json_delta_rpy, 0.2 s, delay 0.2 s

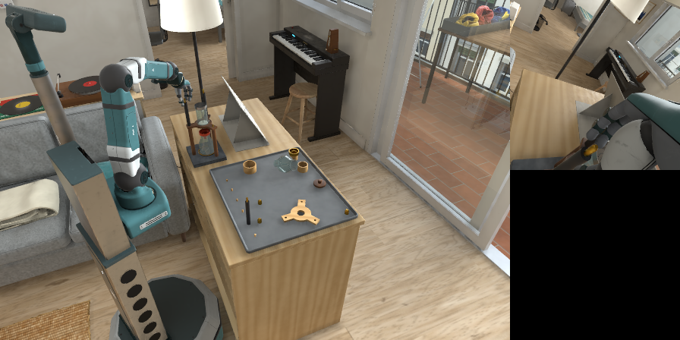R 496 313 335, 3 7 -100, 86 51 6, 35, tips 15 22 124, 21 72 125, 4 72 125. Base. Camera -251 -1056 1094, 51 60 -62, 74 -67 -4

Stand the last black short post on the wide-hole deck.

{"arm": {"position": {"x": -0.2, "y": -23.7, "z": 15.5}, "rotation": {"roll": -0.6, "pitch": 0.3, "yaw": -1.8}}}
